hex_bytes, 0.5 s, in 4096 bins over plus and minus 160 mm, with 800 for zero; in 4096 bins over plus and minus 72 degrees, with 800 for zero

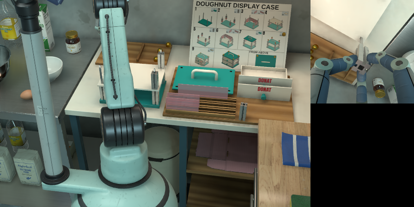R -221 843 1560, -1 100 1, -99 -1 16, 19, tips 0 -15 144, 16 8 145, -17 8 145. Base. Camera 1088, -2 61 79, 100 3 0

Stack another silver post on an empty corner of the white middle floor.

7FA7FF85680E7FE800F87800800800800800800800800800800800800
